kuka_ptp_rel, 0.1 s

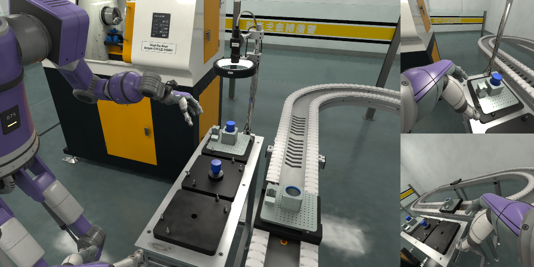R joints 124 68 -138 100 -165 -24 -54, 481 -200 960, -13 81 -57, 99 16 0, 70, tips 15 4 124, 24 89 126, 6 89 125, -10 40 66. L joints -1 33 17 127 -4 -81 107, 382 454 886, 56 1 -83, 0 -100 -1, 84, tips 15 3 125, 21 -96 126, 4 -97 126, -13 -97 122. Torso joints 461. Camera 725 -435 1396, -29 80 -52, 94 34 0

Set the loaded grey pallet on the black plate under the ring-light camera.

R: GRIP(70.3)
L: PTP_REL {A1 -0.97, A2 -0.54, A3 0.23, A4 1.07, A5 -0.39, A6 -0.12, A7 0.05}
L: GRIP(84.2)
